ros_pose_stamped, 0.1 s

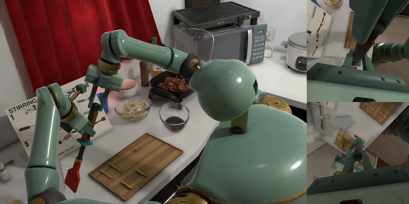R 508 51 1314, 20 42 -89, -72 -55 -42, 24. L 526 88 1232, 9 -51 -85, -98 11 -17, 26. Base. Camera -174 564 1801, 56 -65 -51, -79 -61 -8
right_pose: {position: {x: 0.5082, y: 0.0510, z: 1.3135}, orientation: {x: -0.881, y: 0.410, z: -0.004, w: 0.238}}
right_gripper: {position: 0.0238}
left_pose: {position: {x: 0.5265, y: 0.0875, z: 1.2321}, orientation: {x: 0.624, y: -0.734, z: 0.233, w: 0.137}}
left_gripper: {position: 0.0263}
base: {forward: 0.0000, left: 0.0000, turn_left: 0.000}

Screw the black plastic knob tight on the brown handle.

right_pose: {position: {x: 0.5070, y: 0.0522, z: 1.3140}, orientation: {x: -0.766, y: 0.598, z: 0.054, w: 0.231}}
right_gripper: {position: 0.0000}
left_pose: {position: {x: 0.5268, y: 0.0872, z: 1.2321}, orientation: {x: 0.625, y: -0.733, z: 0.231, w: 0.134}}
left_gripper: {position: 0.0002}
base: {forward: 0.0000, left: 0.0002, turn_left: 0.000}
